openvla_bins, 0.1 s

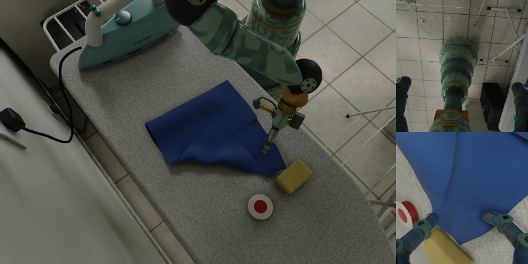R 153 28 665, -26 76 59, 36 -49 79, 38, tips 0 -26 96, 0 23 96. L 466 -282 430, -1 35 94, -77 59 -23, 83, tips 0 50 96, 0 -49 97. Camera 1533, 1 -35 -94

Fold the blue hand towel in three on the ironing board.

128 128 128 128 128 128 138 128 128 128 128 129 128 128 128 128 128 128 128 255 128 128 128 128 128 128
